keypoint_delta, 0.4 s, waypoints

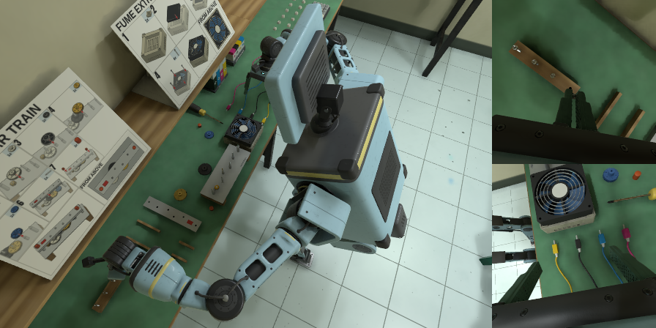R 54 988 877, -23 86 -45, -90 -1 44, 110. L -417 1013 176, -38 93 1, 2 -1 100, 8. Base. Camera 1892, 0 88 48, 100 0 0

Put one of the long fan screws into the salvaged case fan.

R500500500 L598447608504500506498500522 B500500500
